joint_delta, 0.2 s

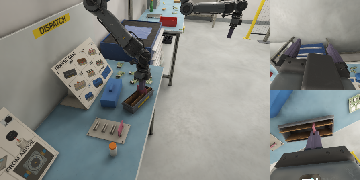R joints -50 33 13 105 -46 -44 61, 108 -426 91, 0 0 -100, 12 99 0, 3. L joints 7 3 12 93 9 -101 -22, 461 363 217, 0 0 -100, 0 -100 0, 94. Torso joints 739. Base. Camera 465 -1112 708, -39 66 -64, 86 51 -1

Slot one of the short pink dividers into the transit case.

R505499494491509502491497 B500500500
